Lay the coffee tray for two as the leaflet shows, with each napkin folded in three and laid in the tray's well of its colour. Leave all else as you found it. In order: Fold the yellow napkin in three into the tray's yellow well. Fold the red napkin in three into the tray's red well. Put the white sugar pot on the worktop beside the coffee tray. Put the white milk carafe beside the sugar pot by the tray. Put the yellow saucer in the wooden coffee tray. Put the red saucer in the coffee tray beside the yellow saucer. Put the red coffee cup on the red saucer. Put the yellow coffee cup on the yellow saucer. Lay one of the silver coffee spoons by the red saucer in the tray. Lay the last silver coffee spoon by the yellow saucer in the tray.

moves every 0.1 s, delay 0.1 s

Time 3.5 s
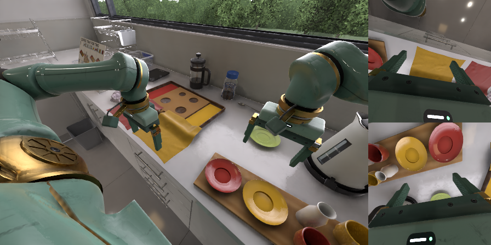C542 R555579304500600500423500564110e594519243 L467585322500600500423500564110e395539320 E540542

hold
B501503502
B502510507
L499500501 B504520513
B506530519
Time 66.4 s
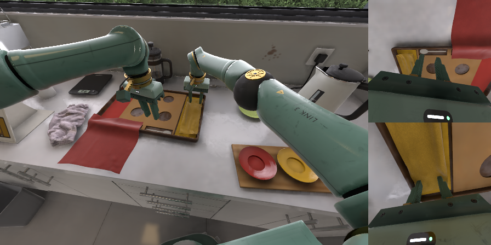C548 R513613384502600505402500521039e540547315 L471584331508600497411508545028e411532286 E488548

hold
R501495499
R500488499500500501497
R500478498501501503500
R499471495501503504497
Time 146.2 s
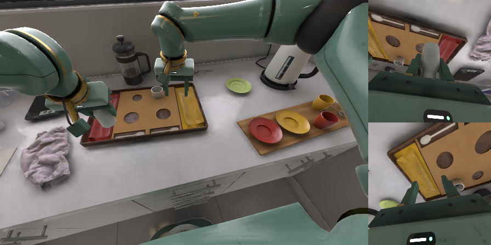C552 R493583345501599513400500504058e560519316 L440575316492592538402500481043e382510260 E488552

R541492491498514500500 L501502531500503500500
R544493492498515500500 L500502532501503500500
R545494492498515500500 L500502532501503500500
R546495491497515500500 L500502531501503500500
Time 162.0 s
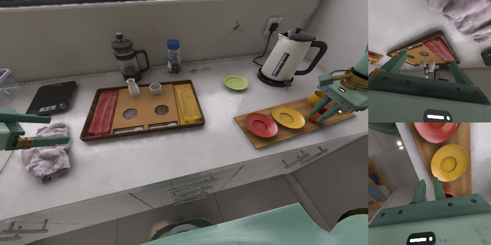C552 R609588322500600500481500598021e635541256 L405581305538576552419500559109e362538209 E488552

L494500512 B486498498
L494499513 B485499498
L494499513 B485499498
L494499513500499500500e500495512 B484498499
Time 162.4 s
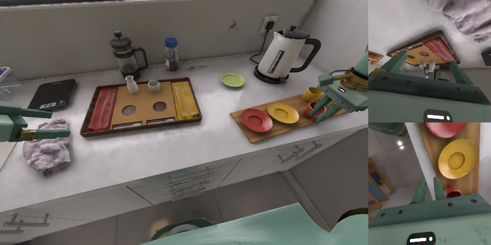C552 R609588322500600500481500598021e635541256 L403581310538576552419500559109e361538213 E488552

Re500501500 L494500514 B484498499
L494499514 B483498498
L492500514e501497513 B483498498
Re500499500 L493498514 B483498498
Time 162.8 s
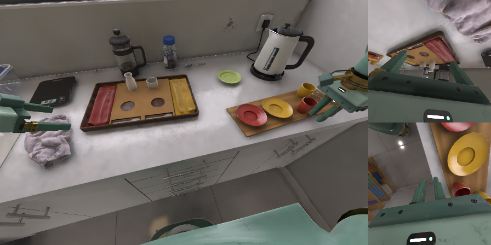C552 R609588322500600500482501598021e635541256 L400581316538576552419501558109e362537219 E488552

L493499513 B483498498
L494501514 B483498498
L494499515500499501500 B484498498
L494500513 B485498498
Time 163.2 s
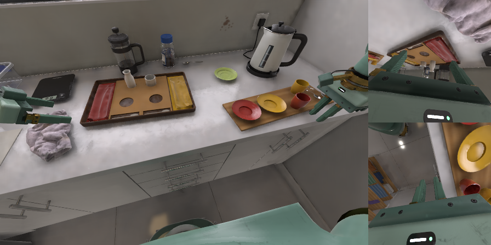C552 R609588322500600500481500598021e635541256 L397581323538576552419501558109e362537224 E488552

L494499512 B485498499
L494500512e502496509 B485498499
L494500511 B486499499
L495499510501499500500 B488499498
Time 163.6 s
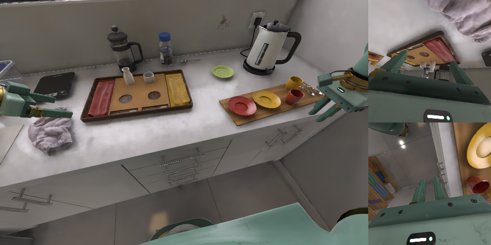C552 R609589323500600500481500598021e635542256 L395582329537577552418500558109e363537230 E488552

R500500500 L495501509 B489499498
L496500509 B490499499
L496499507 B491499500
L497499506 B492499499
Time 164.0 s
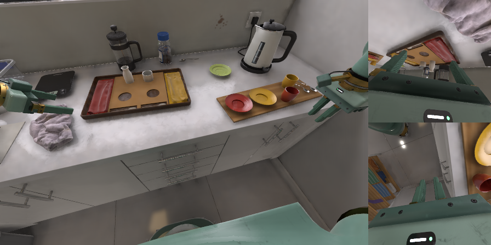C552 R609589323500600500481500598021e635541256 L393582333537576553418500557109e364537233 E488552

L497499505 B493499499
L498499504 B495499499
L499499503 B497499500
L500500502
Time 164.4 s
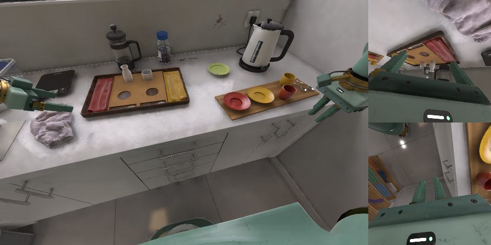C552 R609589323500600500481500598021e635541256 L392582335537576553418500557109e364537235 E488552

hold
hold
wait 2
R499501500
R496502501501501502500
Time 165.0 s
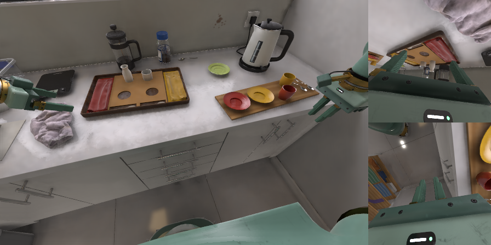C552 R609589323500600500481500598021e635541255 L392582335537576553418500557109e364537235 E488552

R491504503502503504500
R487507505503504506500
R483509506504505508500
R478509506504508511500e501498498
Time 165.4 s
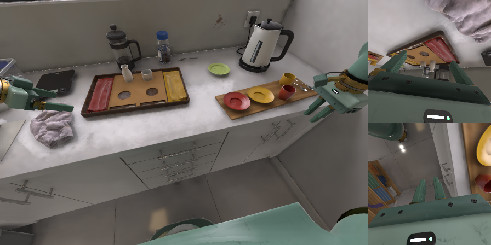C552 R605591324495600502485497599021e635541255 L392582335537576553418500557109e364537235 E488552

R473509507504510514500e501497498
R468509508504513516500e501498498
R464508509503516520500e501500498
R461505511502520523500e501499498
